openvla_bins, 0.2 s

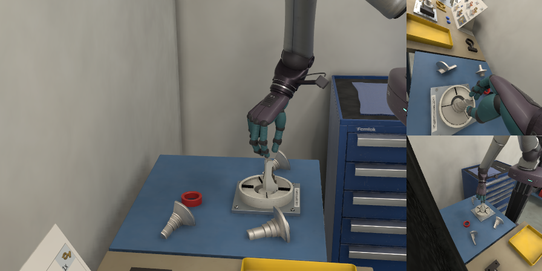R 162 34 1401, 4 93 36, -77 26 -58, 21, tips 15 29 125, 24 65 126, 6 65 125, -10 40 65, -22 40 58. Base. Camera 690, -3 -93 -37

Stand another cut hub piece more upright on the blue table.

131 120 135 126 168 142 78 128 127 128 128 129 128 128 129 128 128 128 128 128 128 128 128 128 128
